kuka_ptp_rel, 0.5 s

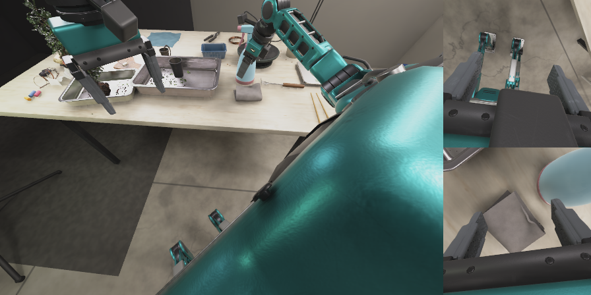R joints 32 60 -8 81 60 -88 154, 506 -519 125, 38 1 -92, 35 -93 14, 88. L joints 107 1 -88 82 -73 94 -98, 403 -76 256, 0 0 -100, 0 -100 0, 94. Torso joints 129. Camera 95 -46 441, 43 -36 -83, -64 -77 0

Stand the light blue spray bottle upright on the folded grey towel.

R: PTP_REL {A1 -17.83, A2 -10.06, A3 25.15, A4 9.88, A5 -14.62, A6 14.97, A7 16.46}
R: GRIP(93.0)
L: PTP_REL {A1 -0.11, A2 0.00, A3 -0.09, A4 0.06, A5 -0.09, A6 -0.11, A7 0.02}
SET_torso({t1 1.2})
